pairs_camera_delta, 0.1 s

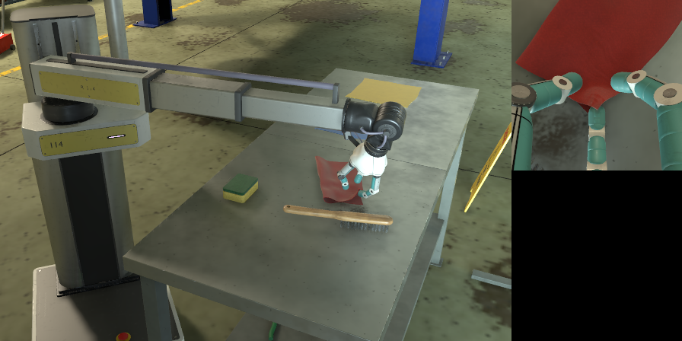R 265 40 1478, -19 62 76, 98 4 21, 33, tips 0 -24 147, 21 12 147, -21 13 146. Camera 792, 0 -88 -48

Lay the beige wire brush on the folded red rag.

position x=+12 y=+7 z=-12 grip=+1 thumb thumb_x=+0 thumb_y=+0 thumb_z=+0 index index_x=+0 index_y=+0 index_z=+0 middle middle_x=+0 middle_y=+0 middle_z=+0
